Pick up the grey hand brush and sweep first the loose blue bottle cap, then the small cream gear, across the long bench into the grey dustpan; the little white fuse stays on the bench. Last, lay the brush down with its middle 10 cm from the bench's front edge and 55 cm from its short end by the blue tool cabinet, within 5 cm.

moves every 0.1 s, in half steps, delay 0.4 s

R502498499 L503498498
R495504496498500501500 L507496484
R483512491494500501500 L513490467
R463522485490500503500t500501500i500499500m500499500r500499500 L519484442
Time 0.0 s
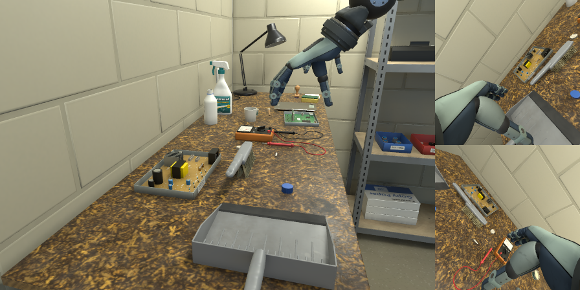C521 R582529484501600500404501526081t513490603i518589604m503589605r489590602e673467490 L541532392501600500597499474081t513510603i518411604m503411605r489410602e610463336

R445534479487500506500t500501500r500499500 L525478422
R435542474483500506500t500503501i500498501r500499500 L528476408
R427548472480500505500m500497500r500497500 L529474405501500502500e540506415
R422552472478500506500t500501500m500498500r500499500 L529474410e530520411
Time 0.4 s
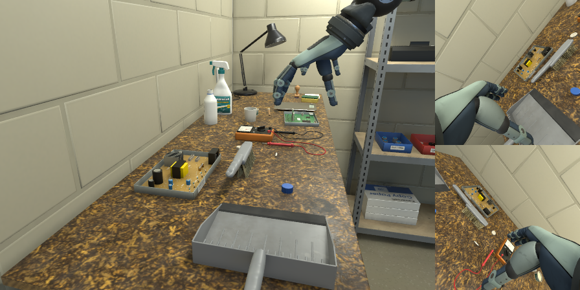C521 R577532483500600496404501526081t513490603i518589604m503589605r489590602e669468490 L544530386501600500597499474081t513510603i518411604m503411605r489410602e613462330

R421552473479500508500t500501500m500498500r500499500 L528476415e520534413
R422552475479500508500 L522482433e510536431
R422552475479500508500i500499500m500499500r500499500 L518486452e502530452
R422552475479500508500 L512492474e499518475
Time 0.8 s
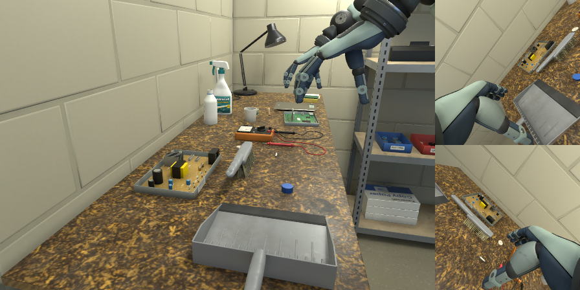C521 R564541477497599483404501526081t513492604i518587605m503587605r490587602e658472491 L549526369500600500597500474081t513510603i518411604m503411605r489410602e620462316

R420554476479502508500t500501500i500499500m500499500r500498500 L505496490
R422552475479502508500i500499500m500499500
R423550474479500508500m500498500
R433544478481500507500m500499500
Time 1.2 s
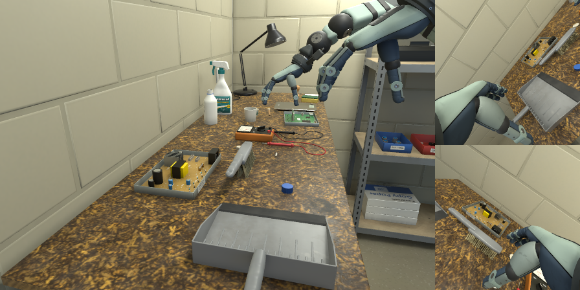C521 R546552471492595469403501526081t513493604i518586605m503586605r490587602e643482491 L553522356500600501597500474081t513510603i518411604m503411605r489410602e623469300

R446536481483500506500
R464524487489500505500
R479516492493502504500
R491506496
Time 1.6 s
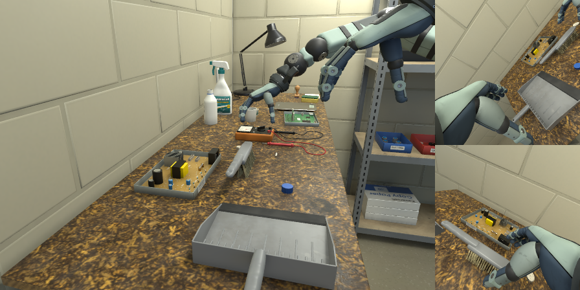C521 R528564466488588454404500526078t513494604i518584605m503585605r490585602e628496488 L553522355500600500597500474081t513510603i518411604m503411605r489410602e623470299

hold
hold
hold
hold
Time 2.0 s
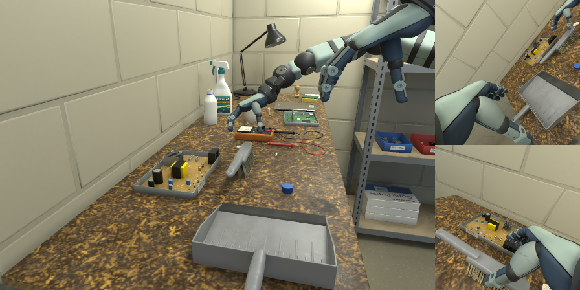C521 R521569463486584448404500527078t513494604i518584605m503585605r490585602e621506484 L553522355500600500597500474081t513510603i518411604m503411605r489410602e623470299

L503498501
R504496500 L504498500
hold
L504498500
hold
L503498501
R502504499t500503500i500498500m500498500r500498500
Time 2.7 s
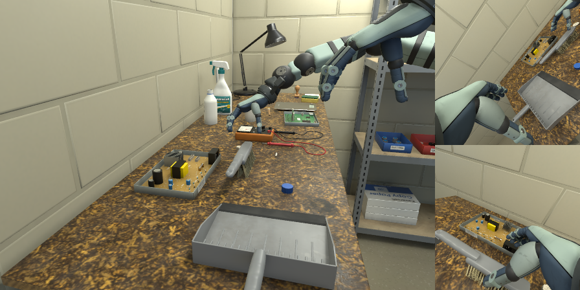C521 R521569463485584448404500527078t513494604i518584605m503585605r490585602e621506484 L553522355500600500597500474081t513510603i518411604m503411605r489410602e623470299

R501522495t500506501m500499500r500497500
R500540488t500514502i500493501m500496500r500495500
R500552484t500503500i500498500r500498500
R500554484t500504500i500497500m500498500r500496500
R501548486t501516499i500491500m500495500
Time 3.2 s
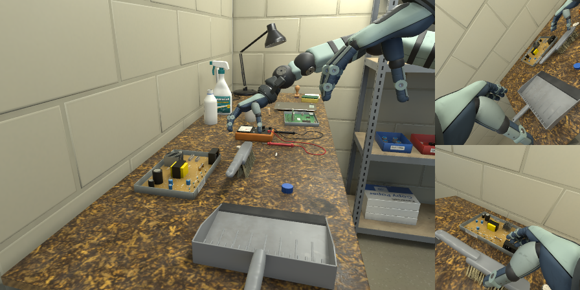C521 R521570462485584448404500527075t513495604i518583605m503584605r490584602e621507483 L553522355500600500597500474081t513510603i518411604m503411605r489410602e624470299

R503538489t500499500i500499500m500497500
R503520493t500508500i500495500m500495500
R503506498t499490499i500503499m500499500
hold
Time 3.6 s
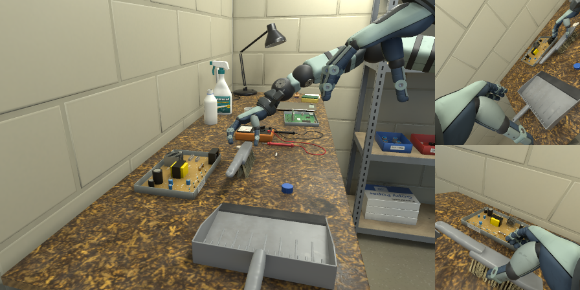C521 R520579460485584448404500527065t513502605i518579606m503581605r490581602e618513482 L553522355500600500597500474081t513510603i518411604m503411605r489410602e624470299

Rt500497499i500500499m500498500r500498500
Rt500504500i500495500m500495500r500495500
Ri500493500
Rt500505500i500493500m500495500r500495500
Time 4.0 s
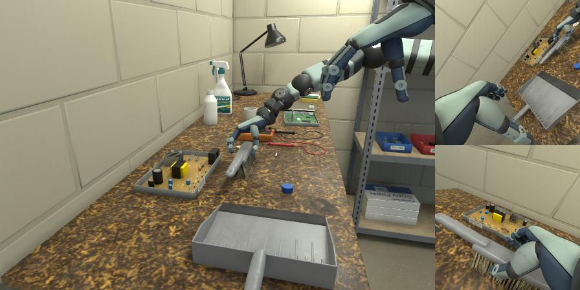C521 R520585458485584448404500527054t513509605i518574606m503576605r490578602e617516481 L553522355500600500597500474081t513510603i518411604m503411605r489410602e624470299

Rt500504500i500494500m500495500r500495500
Rt500504500i500495500m500495500r500495500
Rt500504500i500495500m500495500r500495500
Rt500504500i500495500m500495500r500495500
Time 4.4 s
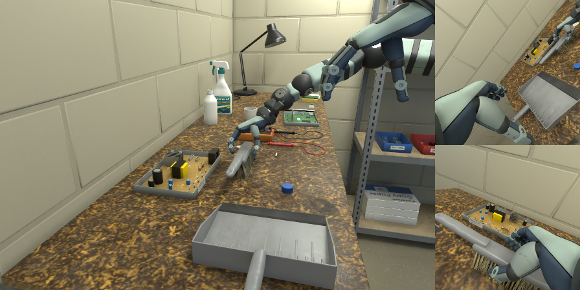C521 R520585458485584448404500527053t513507605i518572605m504573605r490575602e617516481 L553522355500600500597500474081t513510603i518411604m503411605r489410602e624470299

Rt500504500i500495500m500495500r500495500
Rt500504500m500495500r500495500
Rt500504500i500496500m500495500r500495500
Rt500499500i500501500m500495500r500495500
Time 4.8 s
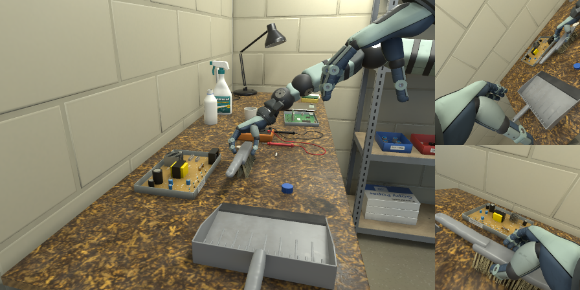C521 R520585458485584448404500527041t513512605i517565605m504566605r490568602e617516481 L553522355500600500597500474081t513510603i518411604m503411605r489410602e624470299

Rt500508499i500497500m500498500r500494500
Rt502525493i500488497m500495498
Rt504539485i499480494m500491496r500495499
Rt504540482i499478492m500489495r500493498
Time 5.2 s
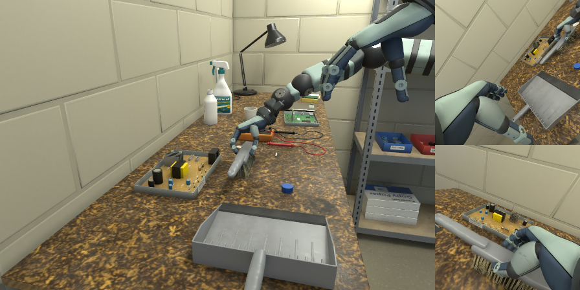C521 R520585458485584448404500527034t513515605i518561605m504562605r490563602e617516481 L553522355500600500597500474081t513510603i518411604m503411605r489410602e624470299

Rt504539482i499476491m500486495
R504494500i500475491
R511474498t502538483r501493498
R523458495t501536483i501478492m502485494r501492498
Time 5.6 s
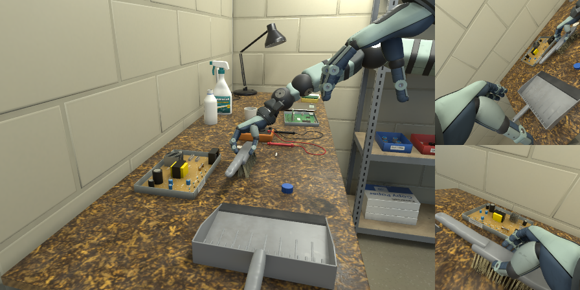C521 R520585458485584448404500527030t513517604i518560605m503561605r489560603e617516481 L553522355500600500597500474081t513510603i518411604m503411605r489410602e624470299

R551460488498498501500
R580478482e546460549
R594490478500496500500e550470552
R595496475
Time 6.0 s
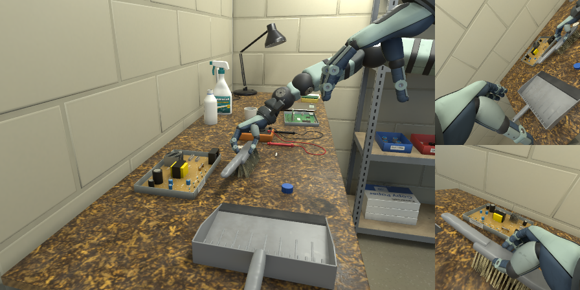C521 R521583458485584448404500527027t515520604i517558605m502561605r489560602e618514482 L553522355500600500597500474081t513510603i518411604m503411605r489410602e624470299

R592504475500496500500t498533484i499502502m502480492r502490497
R582510474500496500500t498533484i500508505m502479492r502489497
R554520474500496500500
R526526477
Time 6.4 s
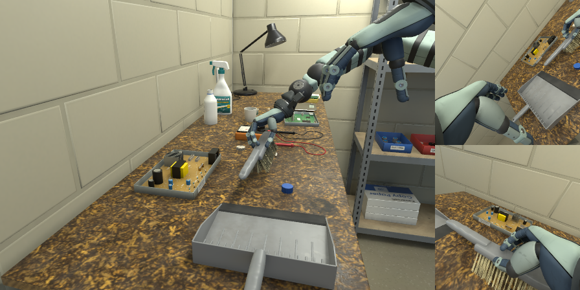C521 R535578454486584447403500526018t516523603i518543600m502563606r489560602e627505491 L553522355500600500597500474081t513510603i518411604m503411605r489410602e624470299

R509518488
hold
Rt498533484i500508504m501478491r501488496
hold
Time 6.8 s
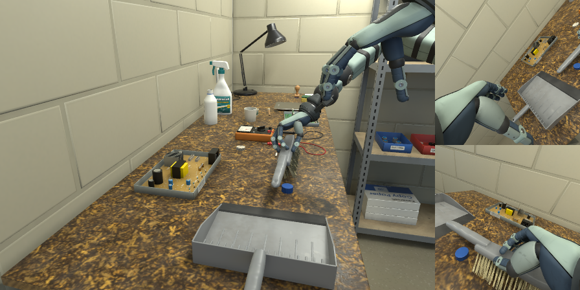C521 R551580449486584447403499524017t515523603i517541600m503563606r489561603e635502497 L553522355500600500597500474081t513510603i518411604m503411605r489410602e624470299

R504500500
R505502501499498505500t498533484i500509504r502488496
R507502503500496512500
R508502502499496514500
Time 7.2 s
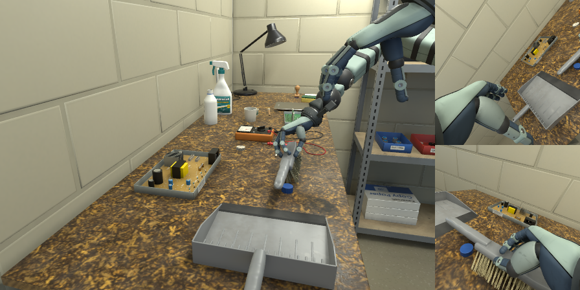C521 R552583447487584447403499523017t515523604i517541600m503563606r489561603e634504497 L553522355500600500597500474081t513510603i518411604m503411605r489410602e623470299

R508502502499496514500t497533483i500510504m502478490
R509502504499494514500
R509500504498494513500t497533484i500511505
R509500504497496511500
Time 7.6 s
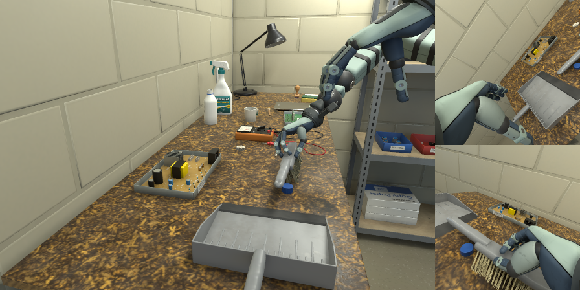C521 R553583447484583446403495522017t515523604i517541600m502563606r489561603e635505499 L553522355500600500597500474081t513510603i518411604m503411605r489410602e624470299

R507502503497498511500t498524491i500506503m501484495r501492498
Rt499507498i500501500m500495499r500497499
Rt501500500i500499499m500501500r500501500
Rt501500500i500500499
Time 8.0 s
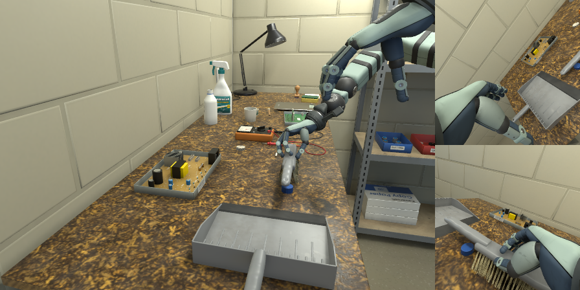C521 R554584448478580444403486518018t513523603i517543600m503564606r489562603e638509502 L553522355500600500597500474081t513510603i518411604m503411605r489410602e624470299

Rt500500499i500501500
Rm500501500r500501500
Rt500498500i500504501m500503500r500503500
Rt499492500i500512503m501507499r500507500
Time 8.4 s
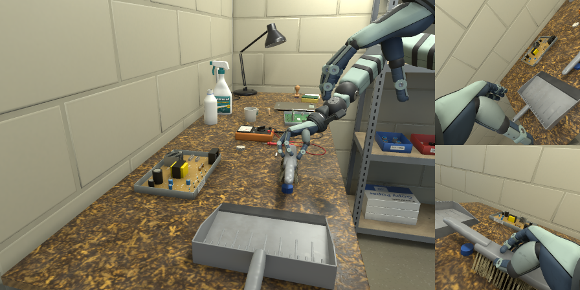C521 R555584448474578443403481518021t513521604i517543600m502565606r489563603e639511503 L553522356500600500597500474081t513510603i518411604m503411605r489410602e624470299

Rt499489501i500519504m501508499r501509499
Rt499488501i500522504m501509499r501510499
Rt500491501i500518503
Ri500511501m500503500r500503500
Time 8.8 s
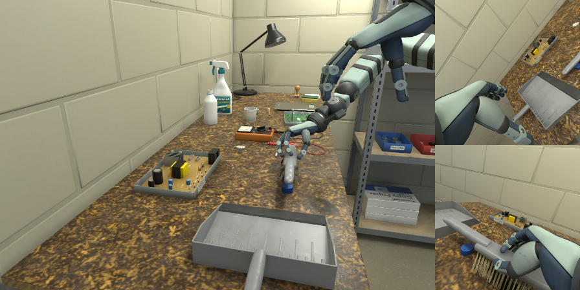C521 R554584448475578443403481518023t514520603i517544600m502567606r489565603e639511503 L553522355500600500597500474081t513510603i518411604m503411605r489410602e624470299

Rm500499500r500499500
Rm500498500
Rm500497500r500498500
R502500499502504496500m500497500
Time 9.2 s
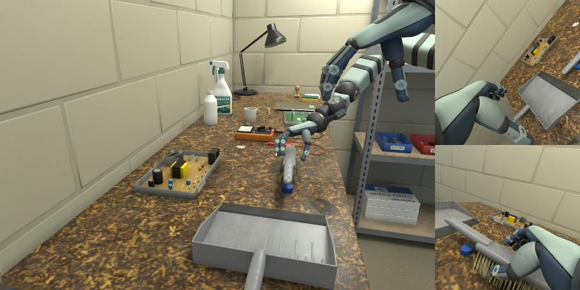C521 R555584448475578443403481518052t512508605i517568605m503576605r490575602e639511503 L553522355500600500597500474081t513510603i518411604m503411605r489410602e624470299

R499500498505506490500
R498500497508508486500
R496502498509510483500
R496504498506510482500
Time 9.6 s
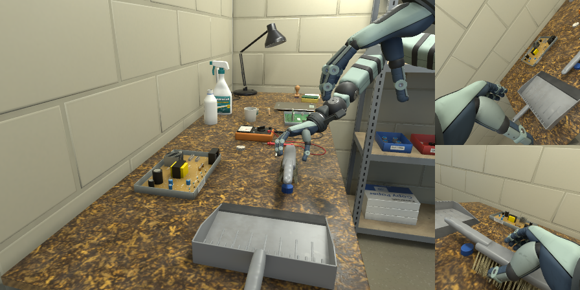C521 R555584448475578443403482518056t513505605i517572605m503575605r490574602e639511503 L553522355500600500597500474081t513510603i518411604m503411605r489410602e624470299

R496504498506510482500
R497502499505508485500
R499500498504506491500
hold
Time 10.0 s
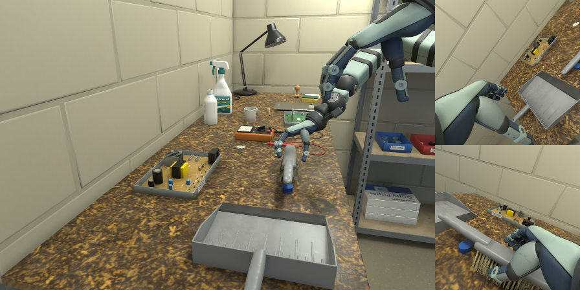C521 R554585448480584449403491523055t513505605i517572605m503573605r490574602e636506500 L553522355500600500597500474081t513510603i518411604m503411605r489410602e624470299

R503498501
hold
hold
R503500501500496500500
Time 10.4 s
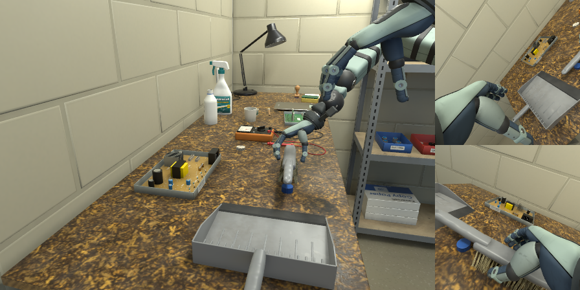C521 R553586448485587452404499528055t513505605i517572605m503573605r490574602e633503496 L553522355500600500597500474081t513510603i518411604m503411605r489410602e624470299

R501500502500494500500i500499500m500498500r500498500
R502500503500496500500t500504500i500496500m500495500r500495500
Rm500495500r500495500
Ri500496500m500495500r500495500
Rt500504500i500495500m500495500r500495500
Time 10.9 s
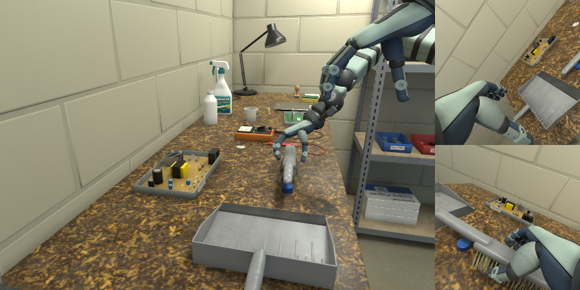C521 R553586448486587452404499526055t513505605i517572605m503573605r490574602e633503496 L553522355500600500597500474081t513510603i518411604m503411605r489410602e624470299

Ri500495500m500495500r500495500
Rt500504500i501495500m500495500r500495500
Rt500504500i501495500m500495500r500495500
Rt500504500i500495500m500495500r500495500
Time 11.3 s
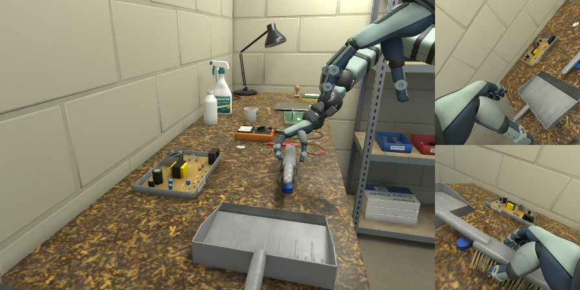C521 R553586448487587452403500526047t513508605i517568605m504568605r490568602e633503496 L553522355500600500597500474081t513510603i518411604m503411605r489410602e624470299

Rt500505500i500494500m500495500r500495500
Rt500505500i500494500m500499500r500495500
Rt500502500i500499500m500499500r500495500
Rt501517496i499492497m500495498r500498500
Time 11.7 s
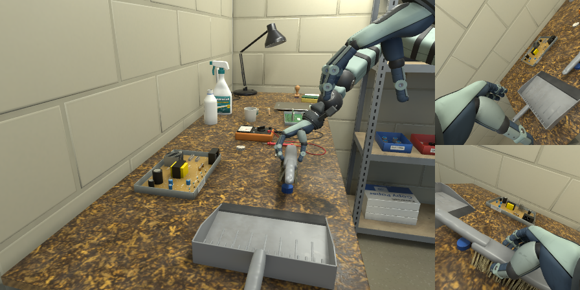C521 R553586448487587452403500526036t513513605i518562605m504562605r490562602e633503496 L553522355500600500597500474081t513510603i518411604m503411605r489410602e624470299

Rt503533489i499484494m500490496r500496499
Rt504542482i499477491m500488495r500494498
hold
Rt503540482i500475491m501486495r501494498
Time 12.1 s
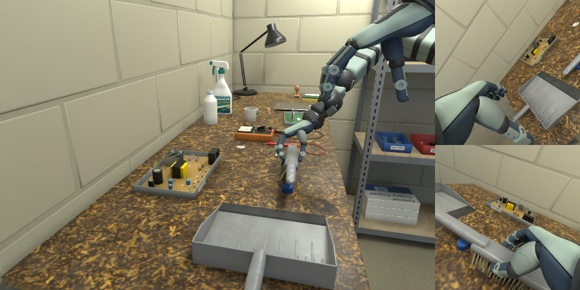C521 R553586448487587452403500526034t513513605i518559606m504560606r490558602e633503496 L553522355500600500597500474081t513510603i518411604m503411605r489410602e624470299

hold
hold
R494496483495494499500
R486494466489492497500
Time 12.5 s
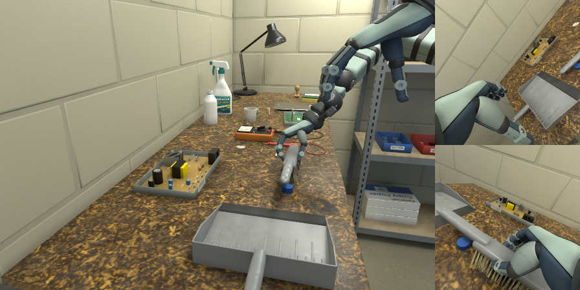C521 R553586448487587452403500526030t514517604i516559605m503559605r489558602e633503496 L553522355500600500597500474081t513510603i518411604m503411605r489410602e624470299

R485494455491494496500
R486494450
R487494447498498501500
R488498446
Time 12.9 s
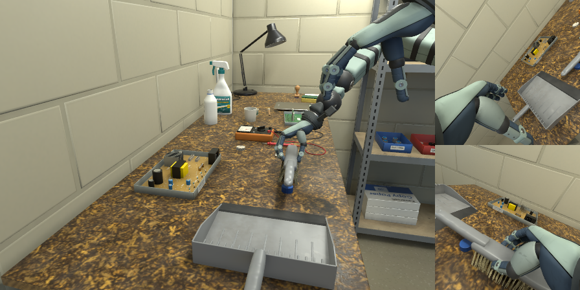C521 R552586445489585448403502523030t514516605i519558605m504559605r490557602e631504495 L553522356500600500597500474081t513510603i518411604m503411605r489410602e624470299

R488496446
R488496449e473508467
R490496457
R493498465
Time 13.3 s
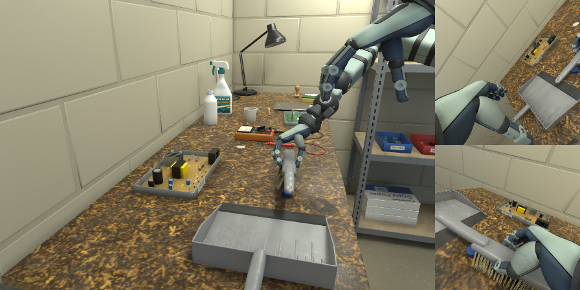C521 R549586435491584446402503521030t514516605i519558605m504559605r490557602e627504490 L553522355500600500597500474081t513510603i518411604m503411605r489410602e624470299

R494496471
R497496476
R499496487
hold
